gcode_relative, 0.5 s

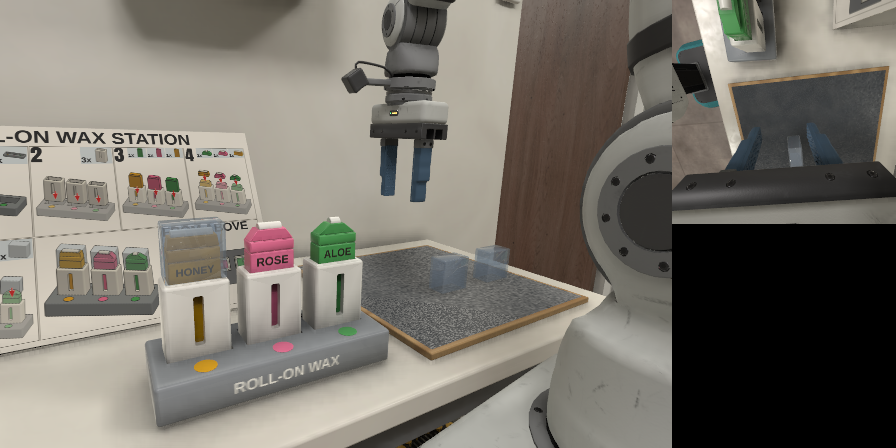R 419 -134 190, 0 1 -100, 99 -13 0, 56. Camera 27 303 261, 76 -61 -21, -62 -78 3

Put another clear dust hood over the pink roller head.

G91 G1 X-0.5 Y-89.1 Z-30.2 A-0.1 B0.2 C0.5 S55.7
